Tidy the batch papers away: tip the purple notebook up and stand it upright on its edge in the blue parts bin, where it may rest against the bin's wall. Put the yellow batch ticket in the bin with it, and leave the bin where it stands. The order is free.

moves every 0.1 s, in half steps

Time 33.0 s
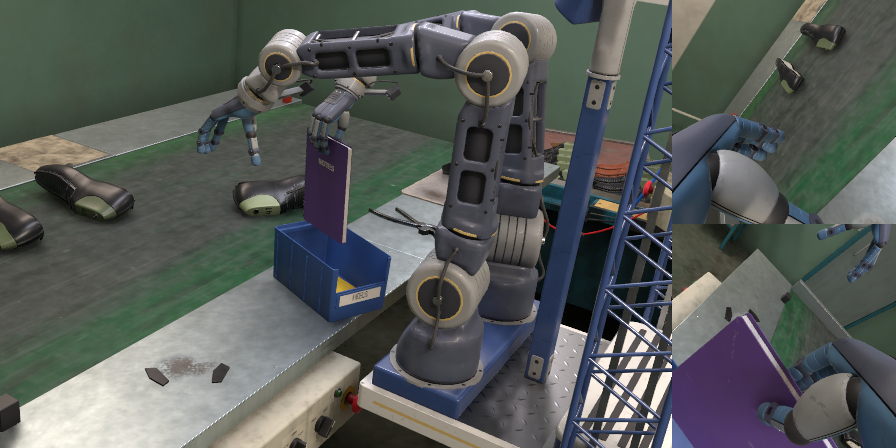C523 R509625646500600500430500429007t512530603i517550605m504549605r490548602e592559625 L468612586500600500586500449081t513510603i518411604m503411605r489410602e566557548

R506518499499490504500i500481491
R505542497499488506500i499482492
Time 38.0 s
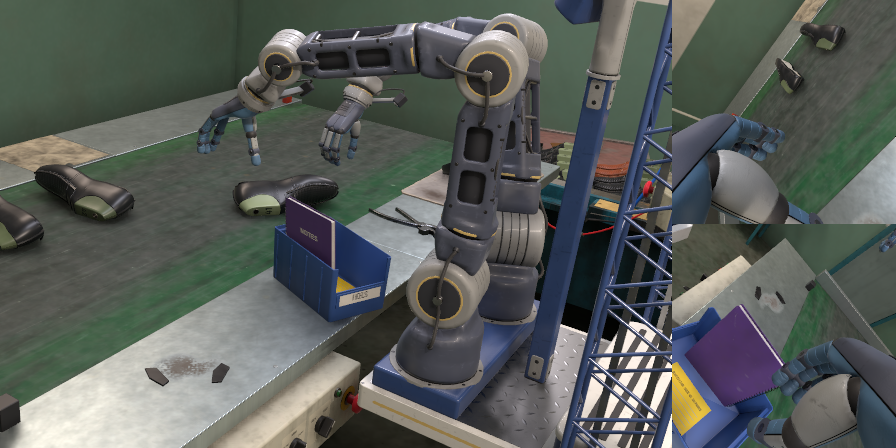C523 R517636665505600506436508424033t512517605i517562605m504562605r490563602e591563639 L468612586500600500586500449081t513510603i518411604m503411605r489410602e566557548

hold
hold
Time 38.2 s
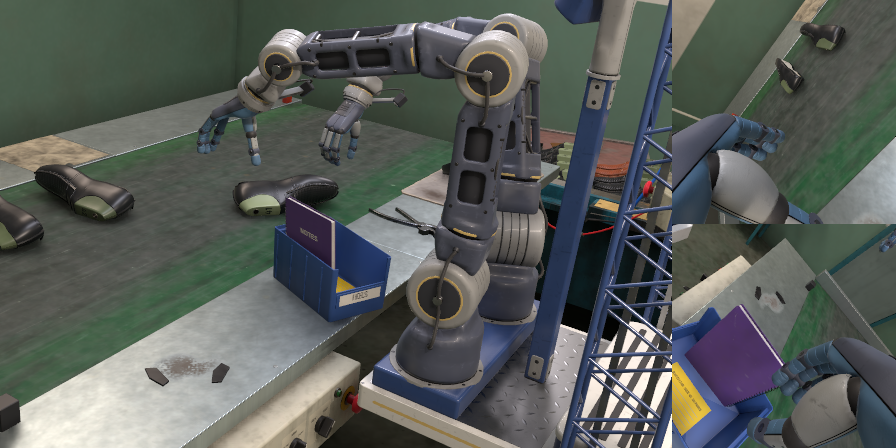C523 R517636665505600506436508424033t512517605i517562605m504562605r490563602e591563639 L468612586500600500586500449081t513510603i518411604m503411605r489410602e566557548

done
